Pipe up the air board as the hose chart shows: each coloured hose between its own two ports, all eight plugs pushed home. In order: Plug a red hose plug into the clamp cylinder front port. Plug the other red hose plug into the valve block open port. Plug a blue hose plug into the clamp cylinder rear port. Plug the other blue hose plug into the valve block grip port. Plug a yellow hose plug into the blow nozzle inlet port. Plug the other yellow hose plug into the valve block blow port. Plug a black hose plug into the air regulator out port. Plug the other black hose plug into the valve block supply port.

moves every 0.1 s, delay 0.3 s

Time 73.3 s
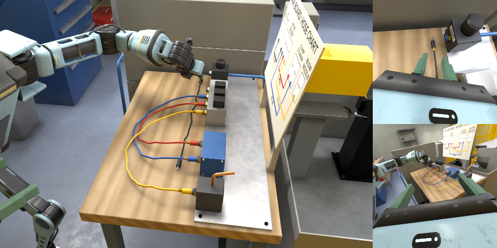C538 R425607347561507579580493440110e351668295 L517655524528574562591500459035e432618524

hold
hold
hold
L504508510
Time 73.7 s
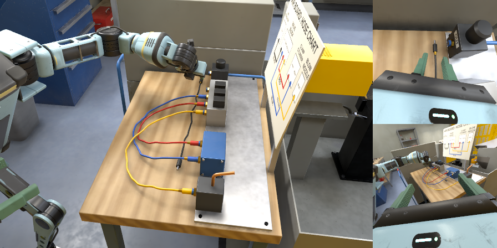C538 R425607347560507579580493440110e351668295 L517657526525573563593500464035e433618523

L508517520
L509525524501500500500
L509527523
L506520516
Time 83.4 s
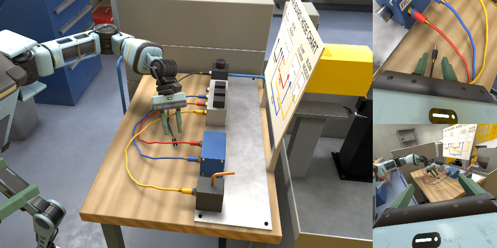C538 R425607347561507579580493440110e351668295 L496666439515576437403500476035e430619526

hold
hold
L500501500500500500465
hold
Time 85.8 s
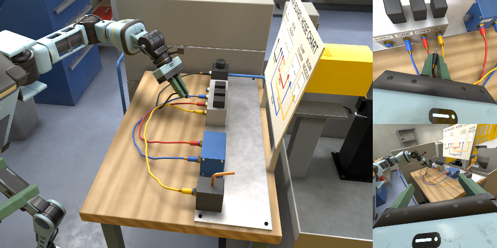C538 R425607347560507579580493440110e351668295 L505649483556577468451500413013e409613541

L512514536500483499500
L516520526500485499500
L519521516501488500500
L515514507501493500500
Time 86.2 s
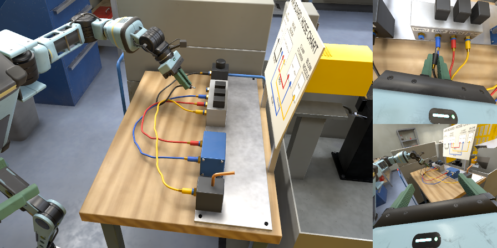C538 R425607347560507579580493440110e351668295 L509651498562577483473500404013e406613542

L509505503
L503501501
hold
hold
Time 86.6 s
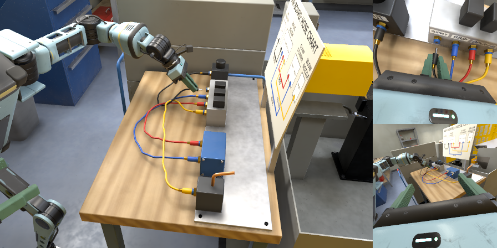C538 R425607347560507579580493440110e351668295 L516658504564576492488500401013e410614540

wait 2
L504499500
L508499501
L509500500
L508500499500501499500
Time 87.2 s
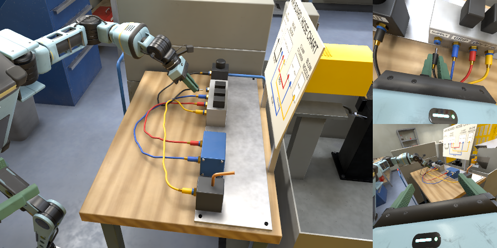C538 R425607347560507579580493440110e351668295 L516658504564576492488500401013e410614540

L509500499500500498500
L512501499500500498500
L515500499500500498500
L516500499500500497500
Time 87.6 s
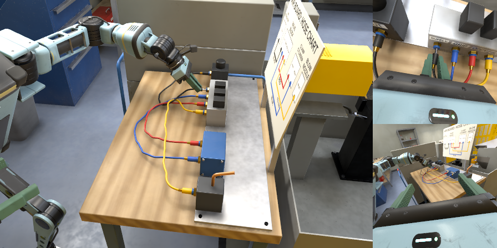C538 R425607347560507579580493440110e351668295 L520658504565576492488500401013e413615539

L514500499
L511500499500500499500
hold
L509500500500500499500
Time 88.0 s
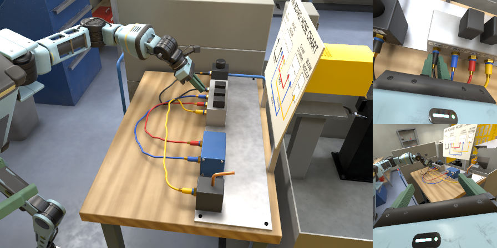C538 R425607347560506579580493440110e351668295 L523658503565576492488500401013e416615537

L504500500
L499500501500500499500
L498500501
L498500500
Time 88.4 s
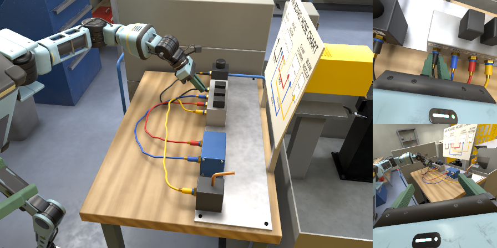C538 R425607347560507579580493440110e351668295 L523658503564577492488500401013e416615537

hold
hold
L498500500500500500522
hold
hold
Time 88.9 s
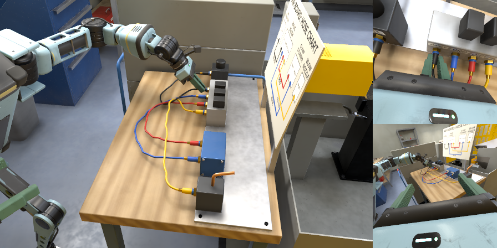C538 R425607347561507579580493440110e351668295 L523658503565576492488500401013e416615537

hold
L498494500
L495485500
L489475500
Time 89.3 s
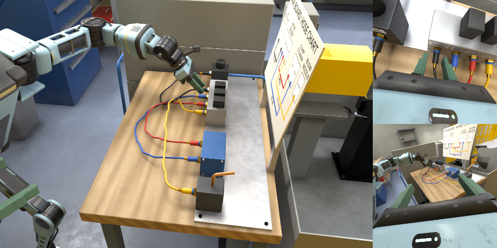C538 R425607347560507579580493440110e351668295 L522658504565576492488500401035e415615537

L483467498
L479462496
L477461494
L475463491
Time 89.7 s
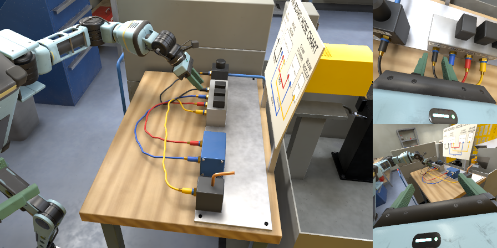C538 R425607347560507579580493440110e351668295 L518650503565576492488500401035e412613539

L474465489
L477470489
L483478492
L489487495
